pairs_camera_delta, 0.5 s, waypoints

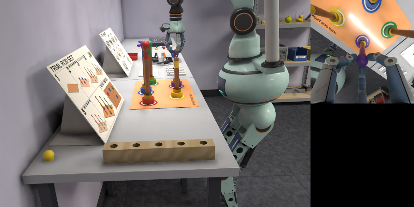R 106 -269 1386, 4 94 35, -18 -33 92, 27, tips 0 -22 145, 19 10 145, -19 10 145. Base. Camera 433, -4 -93 -35

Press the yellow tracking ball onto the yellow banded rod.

position x=+0 y=+2 z=+1 rotation rx=+0.0 ry=+0.1 rz=-0.1 grip=+16 thumb thumb_x=+0 thumb_y=-7 thumb_z=+1 index index_x=+7 index_y=+5 index_z=+1 middle middle_x=-7 middle_y=+5 middle_z=+1 | base forward=+0 left=+0 turn_left=+0.0
